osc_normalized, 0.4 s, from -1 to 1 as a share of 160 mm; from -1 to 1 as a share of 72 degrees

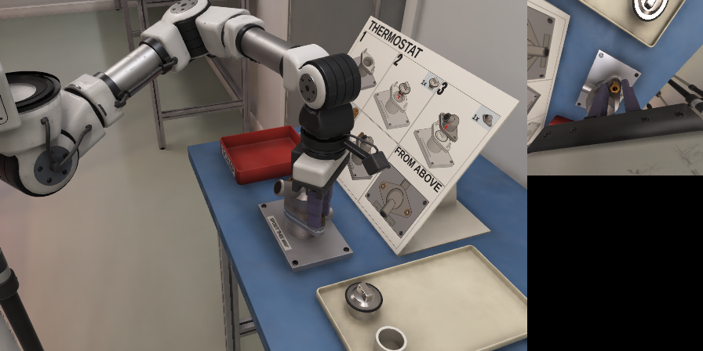R 601 -249 87, 1 -1 -100, -86 -50 0, 24. Camera 231 -688 568, 42 69 -58, 86 -52 0

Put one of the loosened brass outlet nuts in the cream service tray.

[0.002, 0.002, 0.001, -0.002, 0.001, -0.622, 0.56]
